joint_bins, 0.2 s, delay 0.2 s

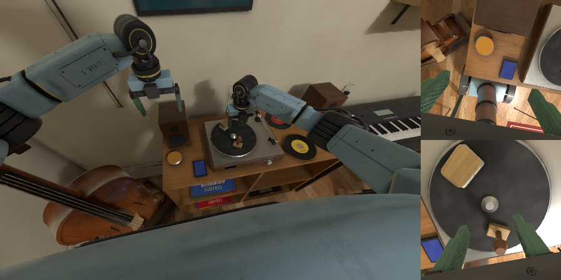R joints 52 31 -58 76 -124 91 37, 516 -226 163, 1 0 -100, -1 -100 0, 61. L joints 79 21 -73 88 -101 103 -116, 481 77 348, 0 0 -100, 0 -100 0, 110. Torso joints 450. Camera 93 -14 672, 58 -11 -81, -19 -98 0

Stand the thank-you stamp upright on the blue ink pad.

118 134 128 140 125 124 140 141 128 128 128 127 128 128 128 255 128
